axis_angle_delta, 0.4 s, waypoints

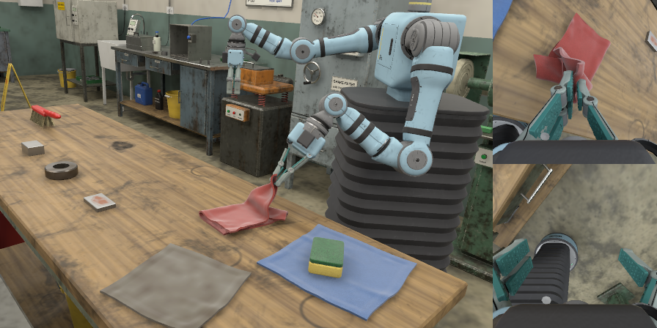R 552 -212 208, 0 0 -100, 0 -100 0, 120. L 402 324 91, 55 30 -78, 83 -32 46, 5. Camera 462 1321 484, 2 -94 -34, -100 -4 5

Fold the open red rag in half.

right position: 0.1 0.0 0.0; rotation: -0.23 -0.97 -0.12 0.1
left position: -2.5 -1.5 -2.6; rotation: -0.46 0.27 0.85 20.2; gripper: 0.4
